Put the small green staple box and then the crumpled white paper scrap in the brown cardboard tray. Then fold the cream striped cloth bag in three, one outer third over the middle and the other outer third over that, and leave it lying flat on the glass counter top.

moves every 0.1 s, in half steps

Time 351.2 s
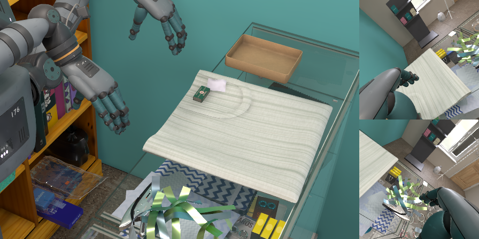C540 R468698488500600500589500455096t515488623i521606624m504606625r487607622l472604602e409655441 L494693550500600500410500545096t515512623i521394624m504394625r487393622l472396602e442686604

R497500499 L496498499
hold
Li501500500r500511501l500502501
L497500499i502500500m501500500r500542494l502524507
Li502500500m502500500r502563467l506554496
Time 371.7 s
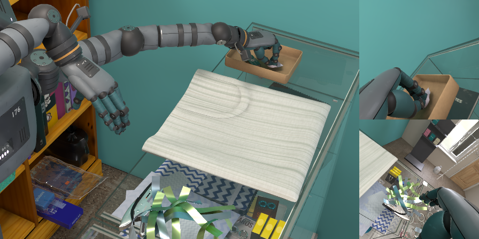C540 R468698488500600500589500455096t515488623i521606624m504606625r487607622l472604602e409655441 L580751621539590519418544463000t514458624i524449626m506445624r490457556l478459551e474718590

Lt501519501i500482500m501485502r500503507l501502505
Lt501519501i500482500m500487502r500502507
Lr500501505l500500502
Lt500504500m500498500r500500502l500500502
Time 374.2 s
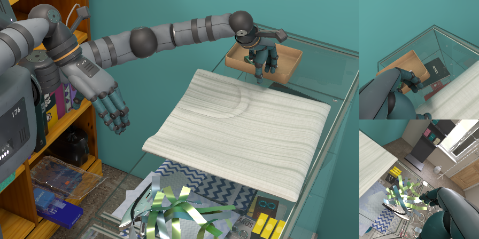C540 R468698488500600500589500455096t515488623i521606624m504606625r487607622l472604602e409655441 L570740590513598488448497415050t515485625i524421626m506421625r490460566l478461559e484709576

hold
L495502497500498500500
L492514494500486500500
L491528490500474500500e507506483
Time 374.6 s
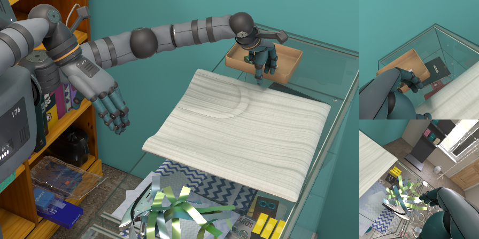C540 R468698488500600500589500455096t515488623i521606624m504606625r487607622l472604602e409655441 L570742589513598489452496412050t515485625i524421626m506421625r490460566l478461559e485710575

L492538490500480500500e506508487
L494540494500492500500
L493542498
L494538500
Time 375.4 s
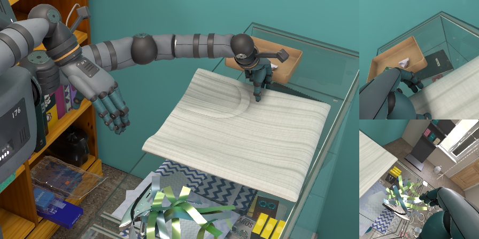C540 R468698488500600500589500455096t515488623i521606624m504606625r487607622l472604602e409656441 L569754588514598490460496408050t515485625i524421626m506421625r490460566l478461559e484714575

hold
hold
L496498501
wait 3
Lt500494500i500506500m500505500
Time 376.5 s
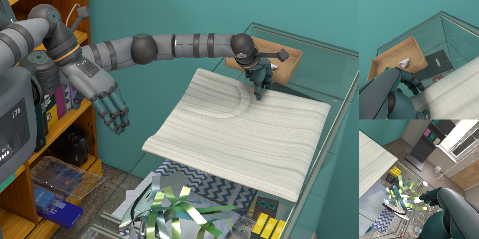C540 R468698488500600500589500455096t515488623i521606624m504606625r487607622l472604602e409656441 L570754588514598490460496408037t515479625i524428626m506427625r490460566l478461559e485714575

Lt500495500i500507500m500505500
Lt500495500i500508500m500505500
Lt500495500i500508500m500506500
Lt500494499i499508499m500506499
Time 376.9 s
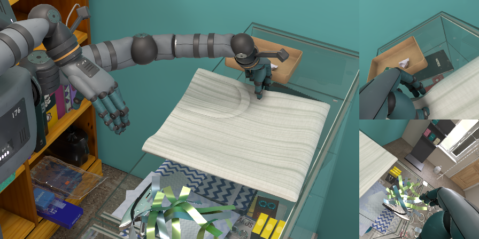C540 R468698488500600500589500455096t515488623i521606624m504606625r487607622l472604602e409656441 L569754588514598490460496408023t516474625i524437626m506434626r490460566l478461559e485714575

Lt499494500i499508499m500506500
Li500507500m500505500
Lt500496500i500506500m500505500
Lt500494500i500507500m500506500
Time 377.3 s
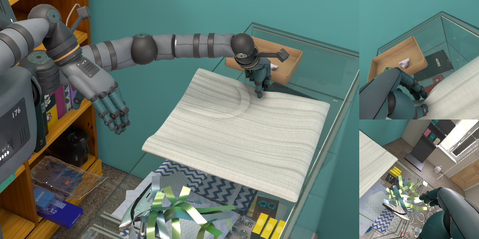C540 R468698488500600500589500455096t515488623i521606624m504606625r487607622l472604602e409656441 L569754588514598490460496408011t515468625i524445626m506440626r490460566l478461559e485714575

Lt500494500i500507499m500506500
Lt500493499i500506498m500506499
Lt500492499m500507499
Lt500497499m500507499
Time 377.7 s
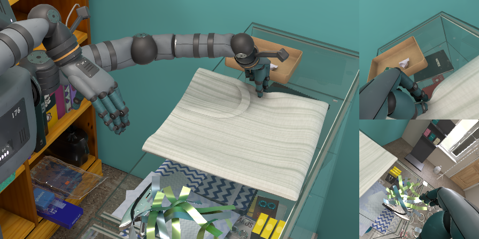C540 R468698488500600500589500455096t515488623i521606624m504606625r487607622l472604602e409656441 L569754588514598490460496408002t515465625i524452625m507445626r490460566l478461559e485714575

Lm499507499
Lt501489497i499503499m499505497
Lt502476492i497508497m499509494r500500498l501500499
Lt504466486i495513494m498514491r500500497l501500497
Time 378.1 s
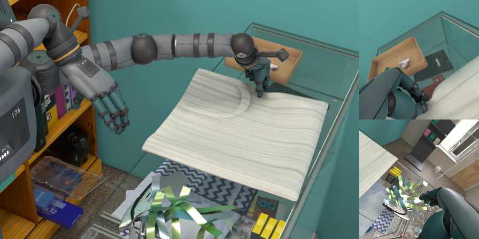C540 R468698488500600500589500455096t515488623i521606624m504606625r487607622l472604602e409656441 L569754588514598490460496408000t515465625i524452625m507448626r490460566l479461559e485714575

Lt504463482i493516492m498516490r500500497
L494488496r500500497l501500497
L493464492r500500497
L488440483t505465483r500500497l500499498
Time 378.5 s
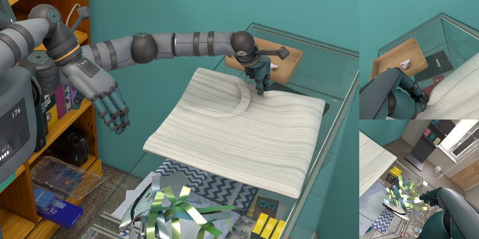C540 R468698488500600500589500455096t515488623i521606624m504606625r487607622l472604602e409656441 L569751588514598490460496408000t513462624i525453625m506450624r490460562l479461555e485713575

L485422473m499514492r500500497l500500498
L480418465i493515493r500500497l500500498
L475424451l500499498
L469436439r500499498
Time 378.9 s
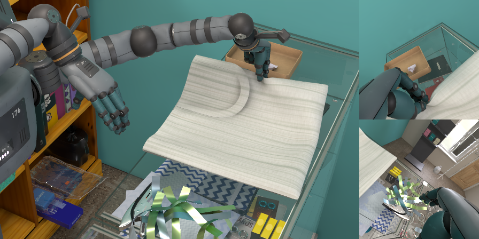C540 R468698488500600500589500455096t515488623i521606624m504606625r487607622l472604602e409656441 L566734580515598490460497408000t513462624i524453625m506450625r491460558l479460553e485707574

L465450425l500499499
L462470418500500500500l500499499
L461490414502500499500r499499499e505498490
L461512414
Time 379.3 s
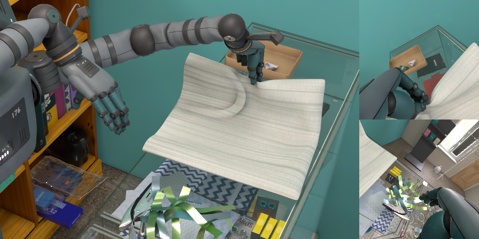C540 R468698488500600500589500455096t515488623i521606624m504606625r487607622l472604602e409655441 L558727563515598491460498408000t513462624i524453625m506450625r490459557l478459551e485705572

L462532418r500499499
L465546427501500502500r500498499
L471554438
L478556453500500500500
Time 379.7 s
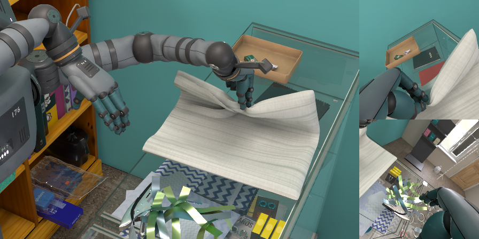C540 R468698488500600500589500455096t515488623i521606624m504606625r487607622l472604602e409655441 L551736547515599492461499408000t513462624i524453625m506450625r490457556l478458551e487711570

L482554466
L486550477500500500500
L491546484502502499500
L493532492
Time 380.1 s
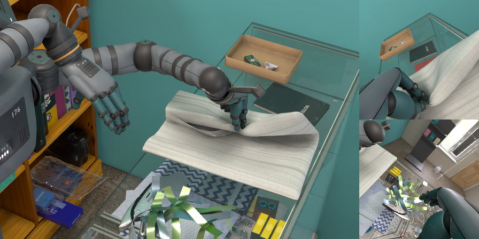C540 R468698488500600500589500455096t515488623i521606624m504606625r487607622l472604602e409655441 L549746541516598493461500408000t513462624i524453625m506450625r490457556l478458551e487716570

L494514496500500500500
hold
hold
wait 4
Lt505470486i495512494m499511493
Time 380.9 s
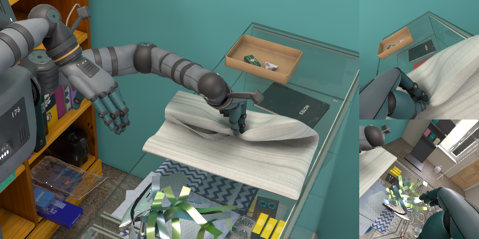C540 R468698488500600500589500455096t515488623i521606624m504606625r487607622l472604602e409655441 L549750540516598493460500408000t513462624i524453625m506450625r490457556l478458551e487717570

Lt503488495i500496501m500498498r500502503l501501503
Lt502509500i501483501m501484500r500501505l501502507
Lt502518501i501480501m501480501r500502506l500501505
Lt501522501i499479499m500480501l500501502
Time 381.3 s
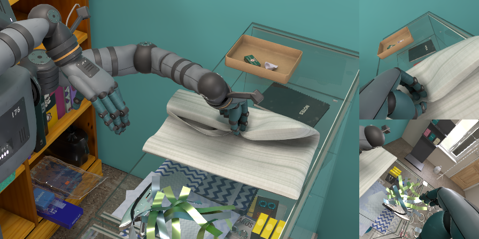C540 R468698488500600500589500455096t515488623i521606624m504606625r487607622l472604602e409655441 L549750540516598493460500408016t515468624i525439626m506436624r490459561l479460557e487717570

Lt500512500i499488499m500491501r500500502l500500502
Lt500503499i499495499r500500502
Lt500499500m500501500r500500502l500500502
Li500501500m500501500r500500502
